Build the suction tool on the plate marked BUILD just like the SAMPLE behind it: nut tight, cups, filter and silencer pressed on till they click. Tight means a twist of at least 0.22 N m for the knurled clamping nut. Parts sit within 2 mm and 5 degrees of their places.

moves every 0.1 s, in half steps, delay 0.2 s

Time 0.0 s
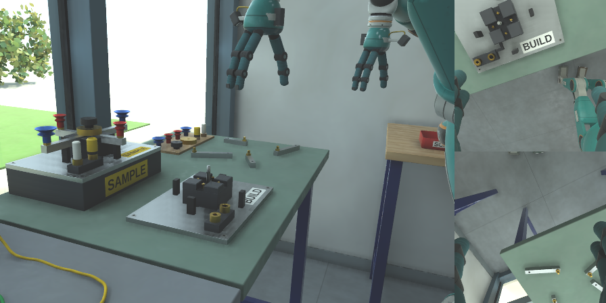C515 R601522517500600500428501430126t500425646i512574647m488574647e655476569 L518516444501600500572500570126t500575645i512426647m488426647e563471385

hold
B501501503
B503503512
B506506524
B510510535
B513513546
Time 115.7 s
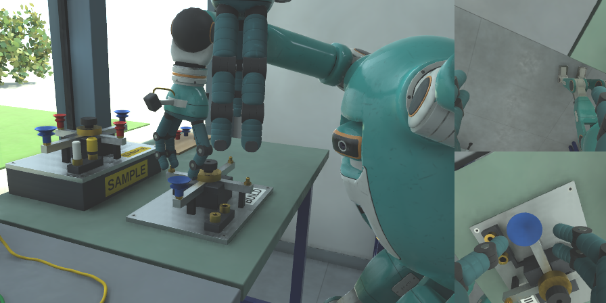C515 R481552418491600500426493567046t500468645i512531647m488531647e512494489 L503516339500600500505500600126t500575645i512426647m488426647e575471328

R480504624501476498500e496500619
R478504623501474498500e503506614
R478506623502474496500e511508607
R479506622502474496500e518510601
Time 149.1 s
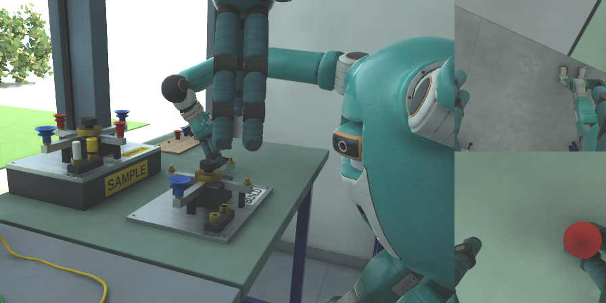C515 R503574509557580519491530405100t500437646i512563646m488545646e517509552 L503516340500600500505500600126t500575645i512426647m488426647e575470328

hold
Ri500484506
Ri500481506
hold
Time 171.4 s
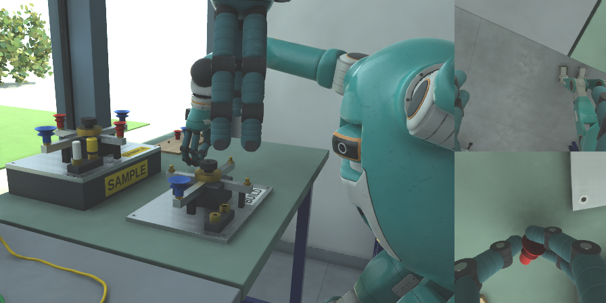C515 R483574499492599510448504415009t500484645i512504645m488517647e523501558 L503516340500600500505500600126t500575645i512426647m488426647e575471329

hold
hold
hold
R503490508497492496500
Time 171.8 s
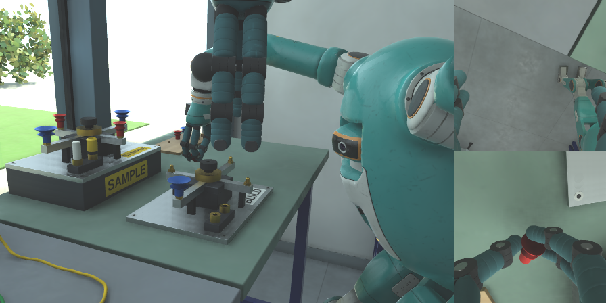C515 R483571499492599510448504415009t500484646i512504645m488517647e523499558 L503516340500600500505500600126t500575645i512426647m488426647e575471328

R505480516493482492500
R508480524488474487500
R509488527486468484500
R509494527487466482500
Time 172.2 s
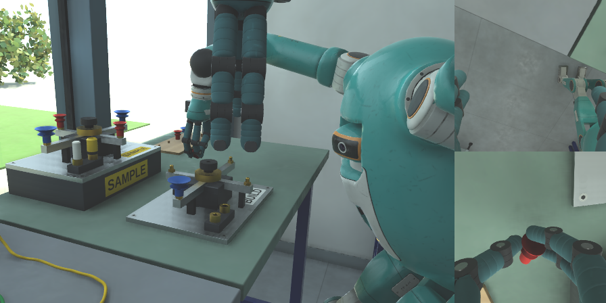C515 R484569501494600507454504411009t500484646i512504645m488517647e525498561 L503516340500600500505500600126t500575645i512426647m488426647e575471328

R509496527487466482500i500499500m500494498
R507498526488466480500t500505498i500498500m500493498
R508498524490464479500
R506500523493464478500t500506498
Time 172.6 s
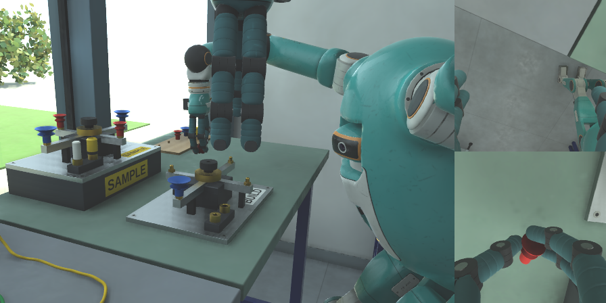C515 R486567507508600496479498402009t500484646i512504645m488517647e530500566 L503516340500600500505500600126t500575645i512426647m488426647e575471328

R506500523493464478500t500507497i500498499m500492497
R507500522493464478500t500508497i500497499m500491497e489506490
R507498522493464478500t500508497i500497498m500490496e487504487
R505498521496466478500
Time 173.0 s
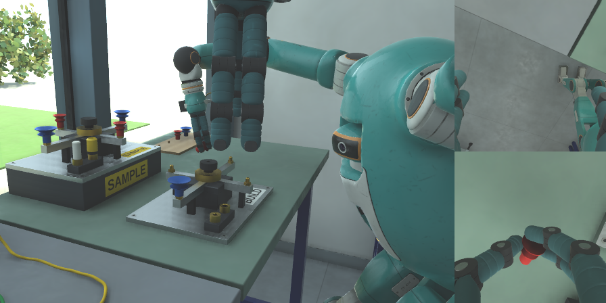C515 R488567512525597494505493400007t500485645i512502645m488516647e529503566 L503516340500600500505500600126t500575645i512426647m488426647e575471328

R507502522498466477500i500499499
R506502519500464478500t500508497i500499500m500489496
R506500519500464478500t500505498i500501501m500492497
R508500520503464477500t500506498i500500501m500491497e477504470
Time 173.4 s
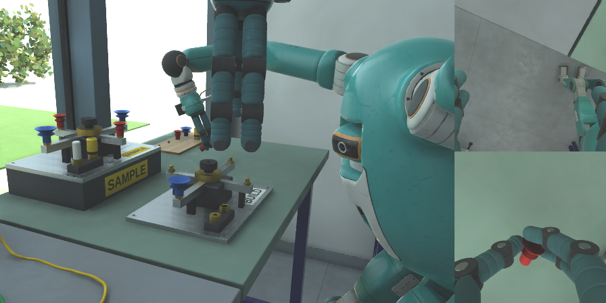C515 R490567517542591500529487405006t500485645i512501644m488516646e526504563 L503516340500600500505500600126t500575645i512426647m488426647e575471328

R509502518503466477500t500507498i500499500e477490466
R507500517505466478500t500506498i500499500e477480461
R507500517505464478500t500505498i500501500m500492497e478478460
R507500517506464479500t500506498i500499500m500491497e479478458
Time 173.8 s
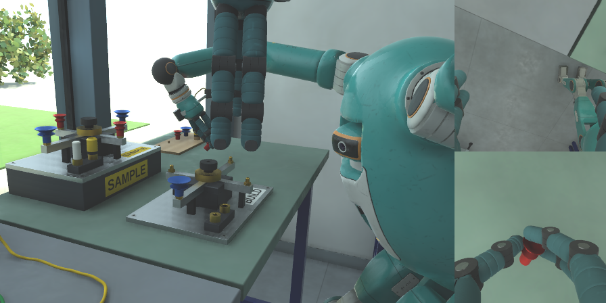C515 R492567521555582514549481415006t500485645i512501645m488516646e521505557 L503516340500600500505500600126t500575645i512426647m488426647e575471328

R508500520508466479500t500505498i500501500m500492497e481478459
R508500520510464480500e481478457
R509502518511464479500e486476457
R510500516512464481500e485474454
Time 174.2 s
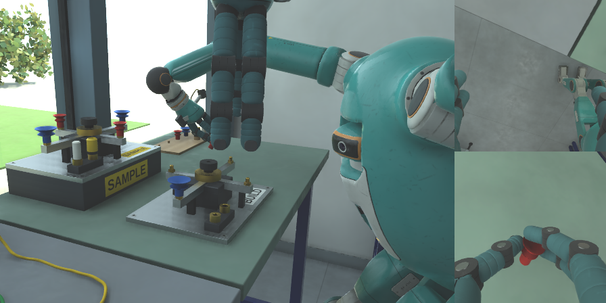C515 R494566526562571533566475429006t500485645i512501645m488516646e517500548 L503516340501600500505500600126t500575645i512426647m488426647e575471328

R511504519512466481500e487480460
R510500521514466482500t500503499m500494498e490486466
R511504522515466483500e490498475
R512506520515464483500e492498476
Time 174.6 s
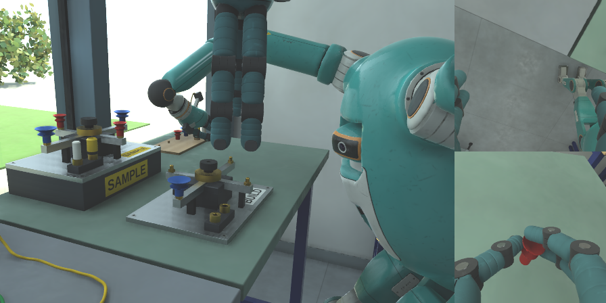C515 R496566530560558555579470446007t500485645i512502645m488516646e513495539 L503516340500600500505500600126t500575645i512426647m488426647e575471329

R512508520517464484500e490494470
R511508522519464485500e493492470
R513514522518466487500e492502476
R510524516514474489500
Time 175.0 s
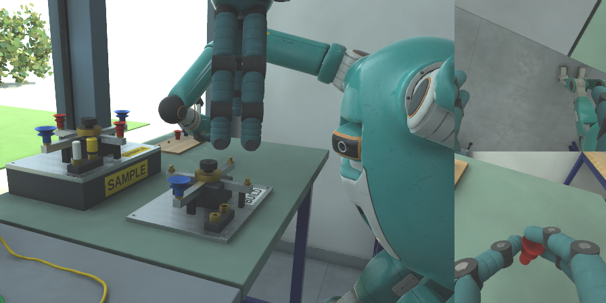C515 R498567535551546573586466462007t500485646i512502645m488516646e512494533 L503516340500600500505500600126t500575645i512426647m488426647e575471328

R506530510510482494500
R503520504
hold
R500502500
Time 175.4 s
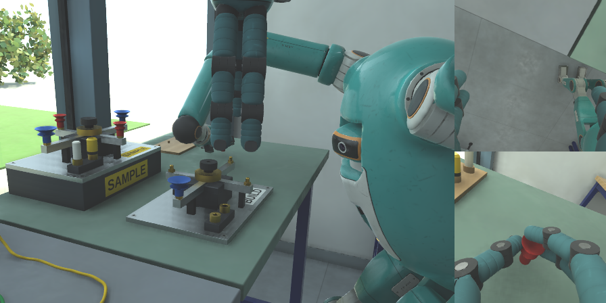C515 R500572539537533587589462476008t500484646i512502645m488516646e510497529 L503516340500600500505500600126t500575645i512426647m488426647e575471329

hold
hold
hold
R500502500
R500506500
